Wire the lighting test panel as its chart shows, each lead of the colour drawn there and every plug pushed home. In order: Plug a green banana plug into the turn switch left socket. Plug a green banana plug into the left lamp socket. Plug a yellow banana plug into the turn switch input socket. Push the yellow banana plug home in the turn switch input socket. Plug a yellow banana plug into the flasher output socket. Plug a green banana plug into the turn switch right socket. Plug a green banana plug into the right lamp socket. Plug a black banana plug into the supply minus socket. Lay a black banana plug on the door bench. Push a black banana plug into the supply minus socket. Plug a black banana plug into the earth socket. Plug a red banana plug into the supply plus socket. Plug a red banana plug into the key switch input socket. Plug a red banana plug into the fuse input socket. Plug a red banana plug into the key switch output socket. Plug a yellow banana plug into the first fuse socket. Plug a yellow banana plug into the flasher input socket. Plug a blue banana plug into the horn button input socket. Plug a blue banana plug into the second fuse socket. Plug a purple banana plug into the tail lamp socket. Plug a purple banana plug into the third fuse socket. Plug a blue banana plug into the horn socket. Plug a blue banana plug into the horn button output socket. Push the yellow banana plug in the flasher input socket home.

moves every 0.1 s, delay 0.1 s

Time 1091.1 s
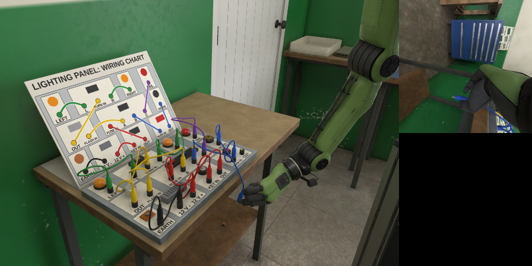C528 R533647421422552536459502409011t515528625i515565626m507544574r490540566e604548431

R498502501
hold
hold
hold
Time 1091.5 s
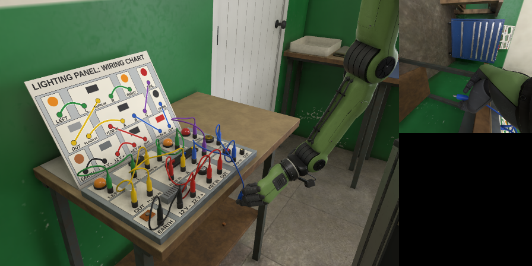C528 R532648422423552537459502409011t515528625i515565626m507544574r490540566e602549431

R499500499
Rt500506500i500495500
Rt500507500i500494500
R500501500i500494500
Rt500506500i501494500
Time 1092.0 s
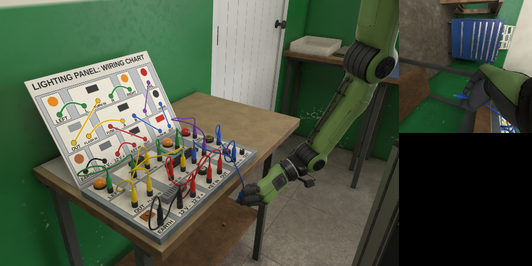C528 R532648422423552537459502409004t515533625i515561626m507544574r490540566e601549431

R500500500t500502500
Rt501511496i502489496m500500499r500500499
Rt503521491i504479491m500500497r500500497
Rt504529486i505473486
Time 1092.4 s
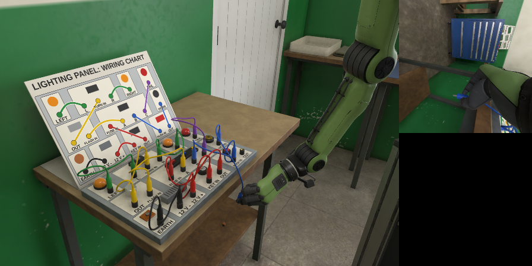C528 R532648422423552537458502409001t515535625i516558626m507544574r490540566e601549431

Rt503528488m500500497r500500497
Rt504527488i503472486m500500497r500500497
Rm500500497
Ri504473487m500500497r500500497
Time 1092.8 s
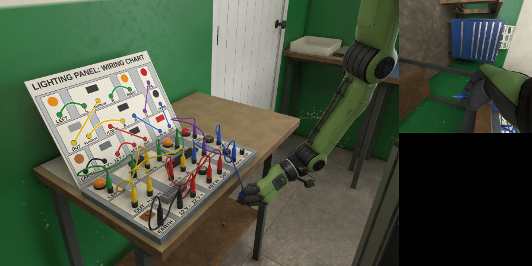C528 R532648422423552537458502409000t514537624i517558625m507544570r490540562e601549431

hold
Rt506527488m500500497r500501497
hold
Rm500500497r500501498
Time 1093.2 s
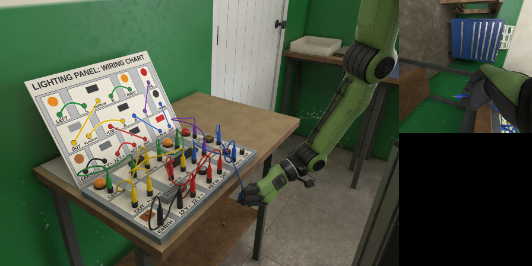C528 R532648422423552537458502409000t514537624i517558626m507544566r490541558e601549431

hold
Rm500501498r500501498
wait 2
R501499499
R503498498
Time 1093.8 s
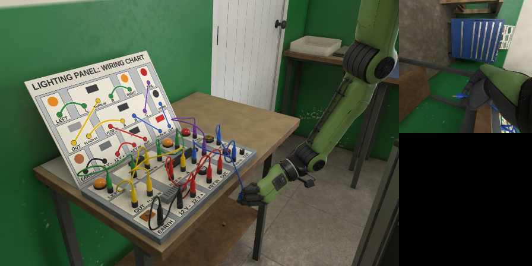C528 R532648422423552537458502409000t514537624i517558626m507545563r490542556e601549431

R505496497
R506495496500499500500
R509494496
R510493496
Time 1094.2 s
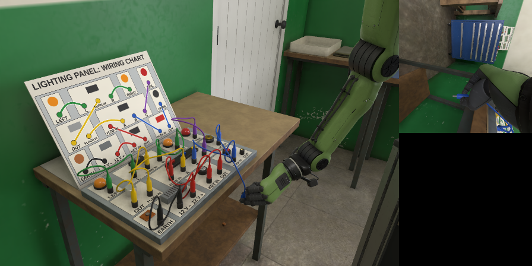C528 R534646420422552536459502409000t514537624i517558626m507545563r490542556e605548431

R511493495t507527488m500500499r500501500
R509493495500499500500
R507494496
R505496498
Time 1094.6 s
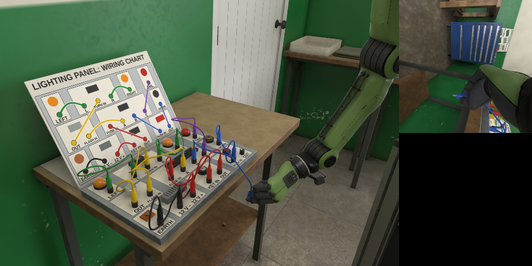C528 R538643418422552535460502408000t516537624i517558626m507545563r490543556e611546432

hold
R501499499
hold
hold
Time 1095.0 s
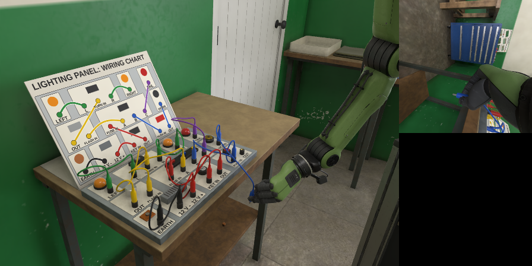C528 R539642418422552535460502408000t517536624i517558626m507545563r490543556e613546432

hold
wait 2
R500498499499500499500
R501495499
R502489498499500498500
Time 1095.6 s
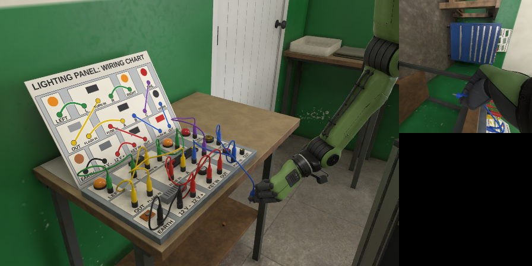C528 R539642418423553535460502408000t517536624i517558626m507545563r490543556e614545432

R502483497499501497500
R503477497498501496500t503527488
R502471498498501496500
R500467500498501496500
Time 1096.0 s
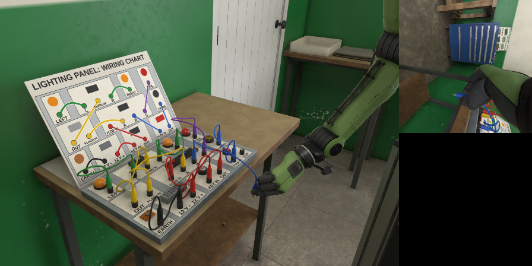C528 R540634416426557535459502409000t517536624i517558626m507545563r490543556e622542436

R499466502498500497500
R498466504498499498500
R498466505499499498500
R499467506499498498500
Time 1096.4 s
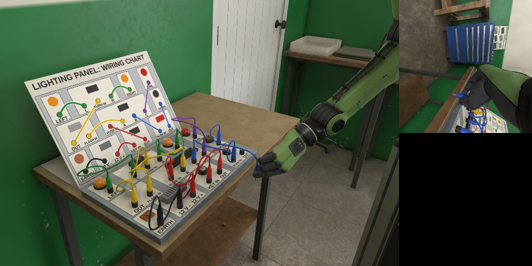C528 R540619417429562533459502409000t517536624i517558626m507545563r490543556e631535443

R500467507499497499500
R499467508499496499500
R498468509499494500500
R498469511500491501500
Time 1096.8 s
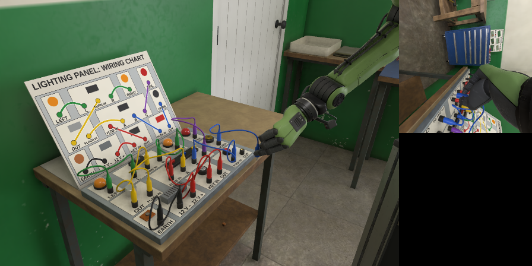C528 R540605421429564529464501407000t517537624i517558626m507545563r490543556e634527454

R497471512501488502500
R497475512501486502500
R497480511501485502500
R498485511501485502500
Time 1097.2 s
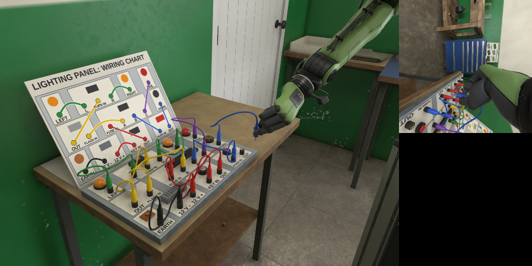C528 R539593426423562515482502402000t517537624i517558626m507545563r490543556e628515473

R498487510501484502500
R499489510501484501500
R499491510500484500500
R498492511500485500500
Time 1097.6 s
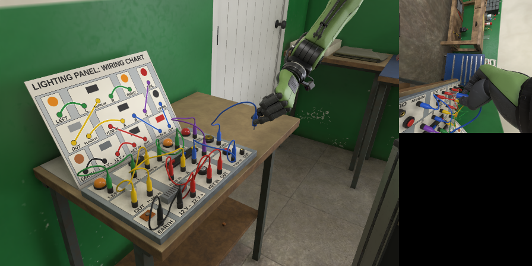C528 R539588429421561497505502400000t517537624i517558626m507545563r490543556e614503488

R497494513500485499500
R495499517500489499500
R494506522500494499500
R495511522500502499500
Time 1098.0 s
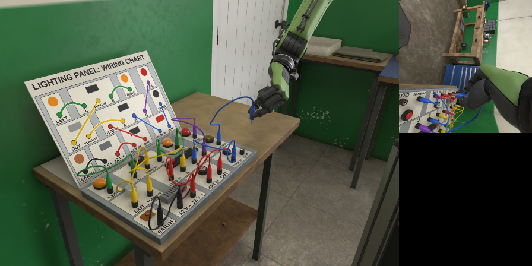C528 R538586436424562482524502403000t517537624i517558626m507545563r490543556e599493495

R496514519500508500500
R498517515500513501500
R499520512500515501500t502526489i504472486
R500522509501516500500
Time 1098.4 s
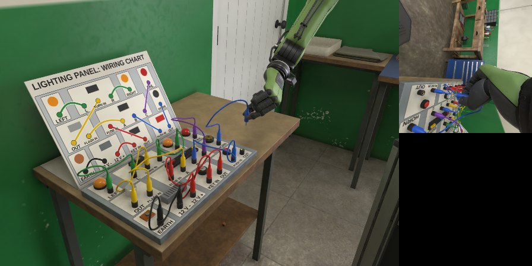C528 R536593444422562492511501401000t517537624i517558626m507545563r490543556e602497494

R499523507501515500500
R498522505500514500500
R498520502500512500500
R499517499500510500500
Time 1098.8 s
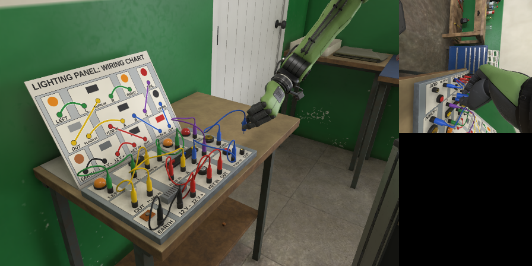C528 R535602447422562509490501401000t516537624i517558625m507545563r490543556e612508486

R500513498500507500500
R500509499500505500500
R500505499500503499500
hold
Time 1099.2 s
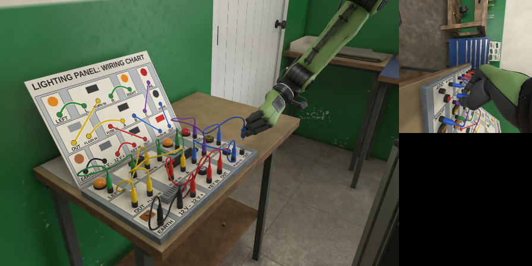C528 R535607447423562516481501402000t516537624i517558625m507545563r490543556e616515479

hold
R500500500
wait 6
R500502499500501500500
R500504499500502500500
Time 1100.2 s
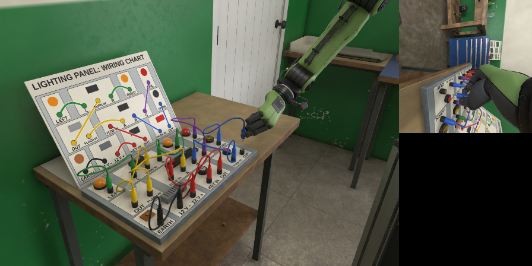C528 R535608447424562517480502402000t516537624i517558625m507545563r490543556e616516479

R500506499499503501500
R500507498498503501500
R500507498498504500500
R500508498498504500500
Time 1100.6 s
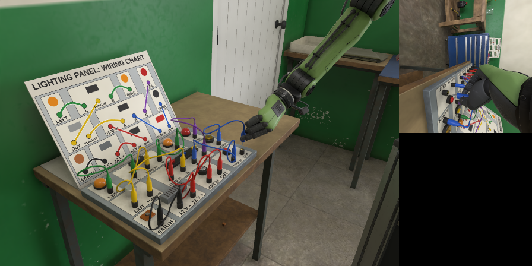C528 R535610446424562519476499403000t516537624i517558625m507545563r490543556e618519476

R500507499499503500500
R500505499
R500502499500501500500
hold
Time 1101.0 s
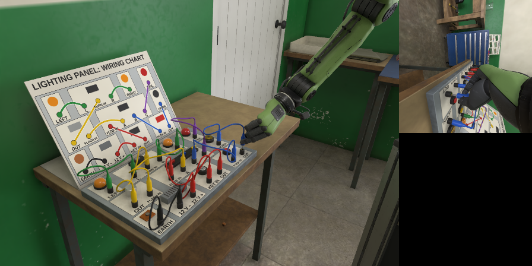C528 R535613446425562521472498404000t516537624i517558625m507545563r490543556e618522473

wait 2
R500500500499500500500
R500501501499501500500
R500503501
R500503500500501500500
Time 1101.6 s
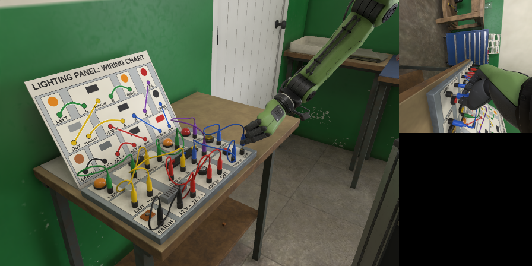C528 R535613446425563521471497404000t516537624i517558625m507545563r490543556e618522473

R500503499500501500500
R500504499500501500500
R500503500500501500500
R500502500
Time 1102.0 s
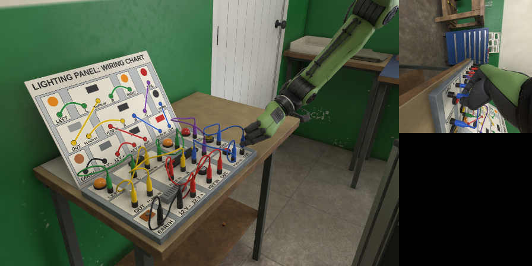C528 R534615446425562522470497405000t515537624i517558625m507545563r490543556e618523471

hold
hold
hold
R500502501
R500503501500501500500t505526489i505472486
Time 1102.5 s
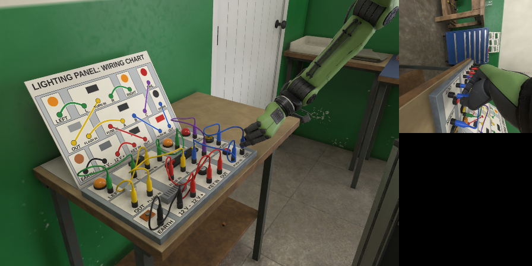C528 R534615446425562522469497405000t515537624i517558625m507545563r490543556e618524471

R500504501
R500504501500501500500
R500504500500501500500
R500505500500502500500
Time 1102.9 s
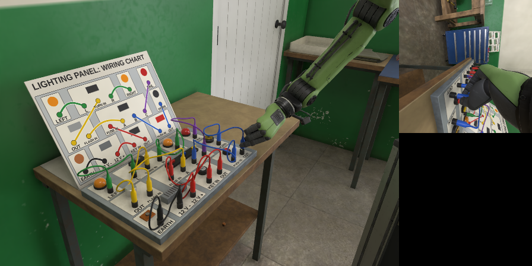C528 R535616446425562523468497405000t515537624i516558625m507545562r490543556e618525470

R500506501
R501507502500502499500
R501508503t509526489
R500507502
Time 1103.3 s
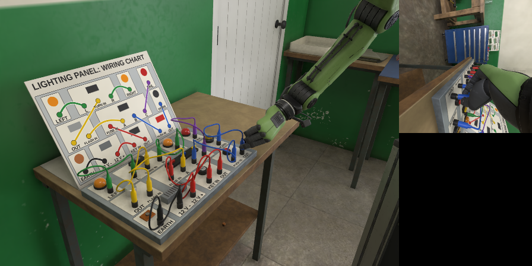C528 R535617445425562524467496406000t512537624i516558625m507545562r490543556e618526468

R501507502501501499500t506527488i505473487
hold
R500505503500501499500
hold
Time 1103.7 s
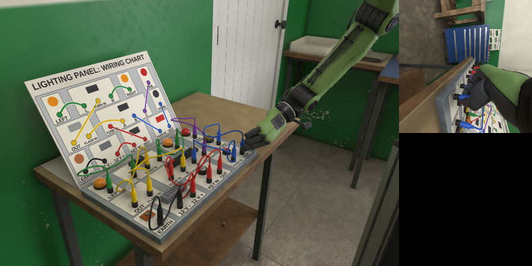C528 R535619445425562525466497406000t508538623i516557625m507545562r490543556e619527467

hold
hold
Rt505514496i502486495
Rt501500500i500499500
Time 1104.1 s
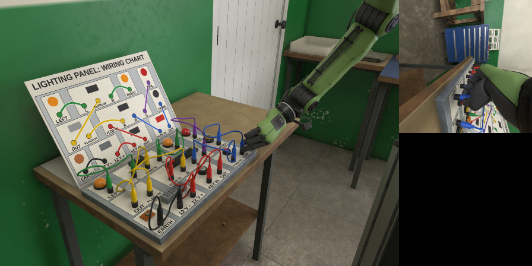C528 R535619445425562525466496406000t507538623i517557625m507545562r490543556e618527466

Rt500498500i500501500
Rt501497500i500502500
Rt501497500i500503500
Rt503494500i499506499m500500502r500499502
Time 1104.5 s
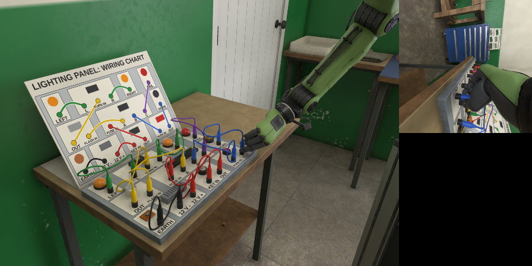C528 R535620446426562525465497406003t507535623i516560626m507545562r490543556e618528466

Rt505494501i499506500m500497504r500498506
Rt506496501i499504500m500500505r500497507
Rm500498506r500498506
Rt503500501i500499500m499500507r500500504
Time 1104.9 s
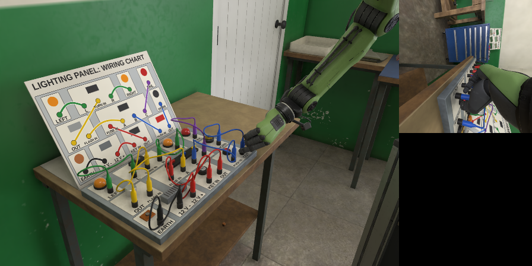C528 R535620446426562525465497406011t511529624i515566626m507543566r490541561e618527466

Rt502500500r500500503
Rm500501504
hold
hold
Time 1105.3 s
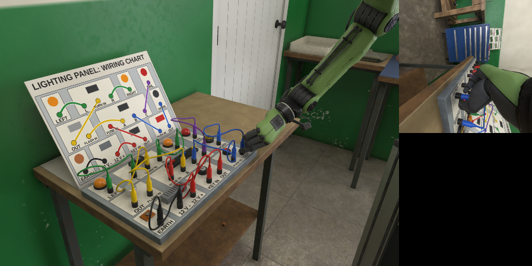C528 R535620446426562525465497406011t515529624i516565626m506543573r490540566e618527466

R501499500
R503497499500499500500
R506493498499498501500
R510489497498496501500
R514486498496496501500
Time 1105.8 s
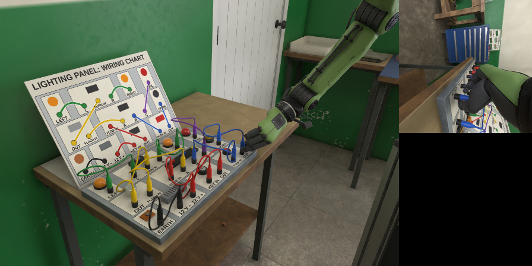C528 R536618446425562524467496406011t515528624i516565626m507543574r490540566e619526467

R515484498494496500500
R512489500491500497500
R507495502488504494500
R503497503487506492500
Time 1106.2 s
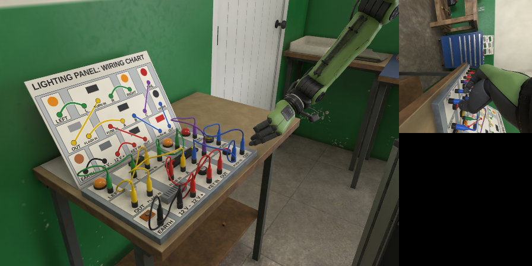C528 R542613444425565515471488405011t515528624i516565626m507543574r490540566e622520472

R503498504487506491500
R503498504487506492500
R503499504487506492500
R503499504487506491500
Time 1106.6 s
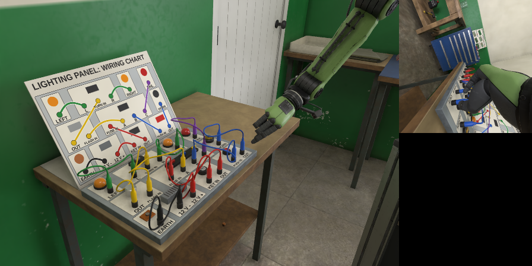C528 R544612445435576507460474412011t515528624i516565626m507543574r490540566e620518475

R503499504488506491500
R503498504488506491500
R503498504488507491500
R502499505489507490500
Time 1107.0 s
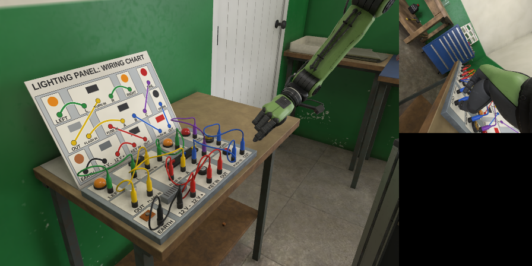C528 R545611447446584498448464422011t515528624i516565626m507543574r490540566e619516477

R501500506489507490500
R501500506489507491500
R501499505489507491500
R501499505489508490500
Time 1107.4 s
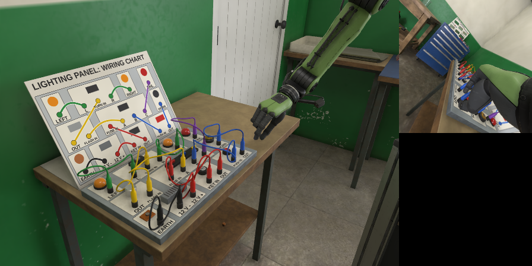C528 R546611449457590488435460435011t515528624i516565626m507543574r490540566e617515479

R500500506489508490500
R499500507490508490500
R498499507490508490500
R498500507490509490500
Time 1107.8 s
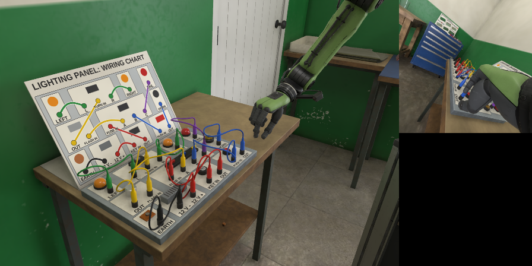C528 R546610451469592477423461450011t515528624i516565626m507543574r490540566e615514481

R497500506490509491500
R496500506490509491500
R495500505491510491500
R495500504491510491500
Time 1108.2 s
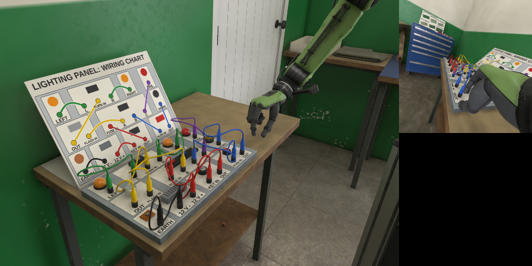C528 R545609453478592467412467466011t515528624i516565626m507543574r490540566e613513482

R494500504490510492500
R493500504490510492500
R493500502490510492500
R493500501490511492500
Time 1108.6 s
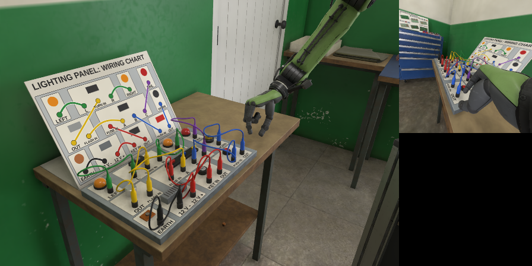C528 R543609455484588456404475484011t515528624i516565626m507543574r490540566e611514483

R493500501490511493500
R493500500490511493500
R493501499490511493500
R493501499490511493500
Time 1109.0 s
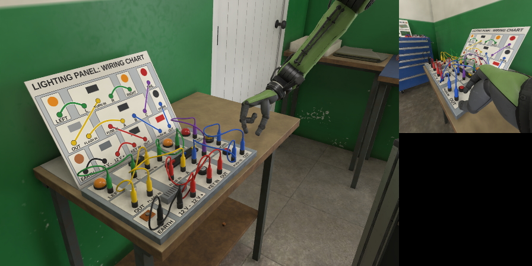C528 R539608456486583445401485503011t515528624i516565626m507543574r490540566e610515482

R492500498490511494500
R492500497490510494500
R493500497491509495500
R495500498493507496500
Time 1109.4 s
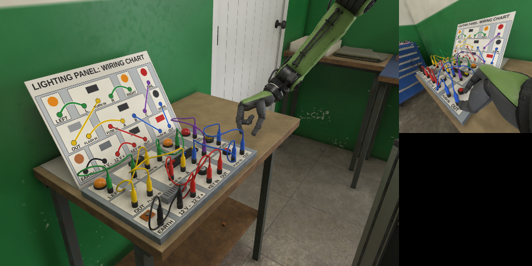C528 R536608455484575436402496521011t515528624i516565626m507543574r490540566e609517481

R497500499495506497500
R498500499496504498500
R499500499498503499500
R499500499499501499500
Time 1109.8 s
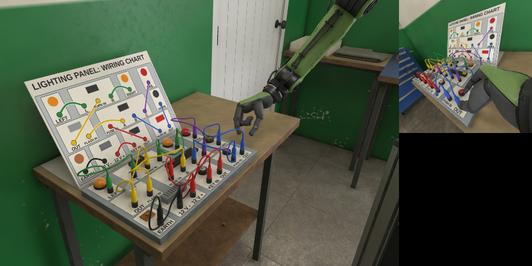C528 R534608454481570431404503529011t515528624i516565626m507543574r490540566e609518480

hold
hold
hold
R500501499
R499503497501501500500
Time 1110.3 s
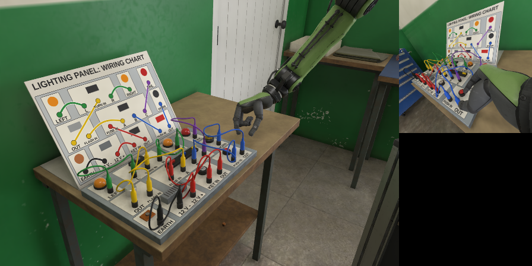C528 R533608454481569430405504530011t515528624i516565626m507543574r490540566e609518480

R499507494502502500500
R498509492503502501500
R498509491502502501500
R498508492502502501500
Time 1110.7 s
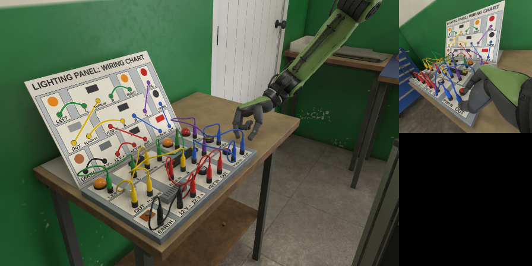C528 R533611452479571433405503532011t515528624i516565626m507543574r490540566e610520478

R498507493
R498505494501501501500
R499504496
R499502498500501500500
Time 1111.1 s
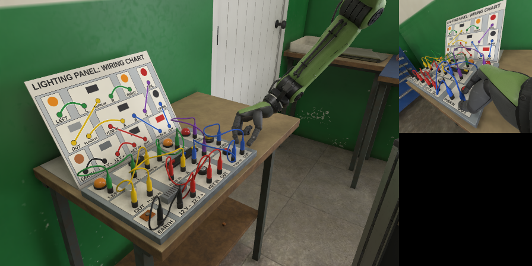C528 R532614449477572435406501534011t515528624i516565626m507543574r490540566e611524474

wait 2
R500500499
Rt500503500i500496500
Rt500504500i500495500
Rt500504500i500494500
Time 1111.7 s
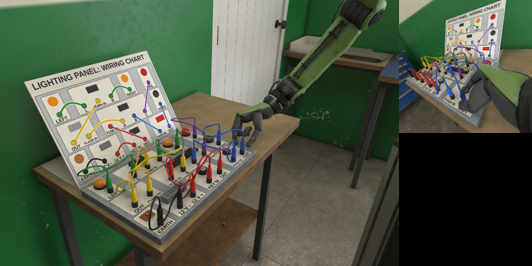C528 R532614449476572435406501535010t515529624i516564626m507543574r490540566e611524473

Rt500504500i500494500
Rt500504500i501494500
Ri500499499
Rt500505498i501493497
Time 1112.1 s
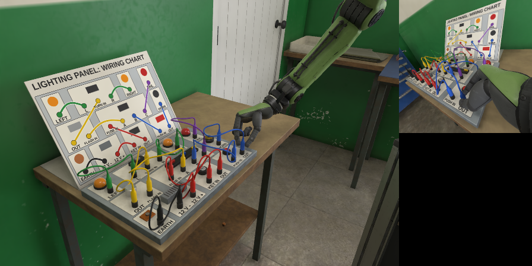C528 R531614449476572435406501535003t515533624i516559626m507543574r490540566e611524473

Rt502515494i503483493m500500497r500501498
Rt503525489i505474488r500500497
Rt503526489i505473487m500500497
Rm500500497r500500497
